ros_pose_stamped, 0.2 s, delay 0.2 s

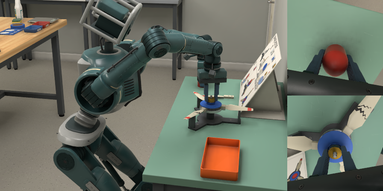R 461 -4 98, 1 0 -100, -95 -32 -1, 28. L 381 388 20, 1 -1 -100, -1 100 -1, 49. Base. Camera 613 -1713 791, -23 90 -37, 97 24 -1
right_pose: {position: {x: 0.4606, y: -0.0044, z: 0.0980}, orientation: {x: -0.812, y: 0.583, z: -0.004, w: 0.001}}
right_gripper: {position: 0.0284}
left_pose: {position: {x: 0.3814, y: 0.3882, z: 0.0202}, orientation: {x: -0.004, y: 1.000, z: -0.003, w: 0.003}}
left_gripper: {position: 0.0491}
base: {forward: 0.0000, left: 0.0000, turn_left: 0.000}

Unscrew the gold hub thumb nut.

right_pose: {position: {x: 0.4609, y: -0.0037, z: 0.0981}, orientation: {x: -0.991, y: 0.136, z: -0.004, w: 0.003}}
right_gripper: {position: 0.0000}
left_pose: {position: {x: 0.3810, y: 0.3886, z: 0.0173}, orientation: {x: -0.005, y: 1.000, z: -0.005, w: 0.002}}
left_gripper: {position: 0.0397}
base: {forward: -0.0002, left: 0.0001, turn_left: 0.000}
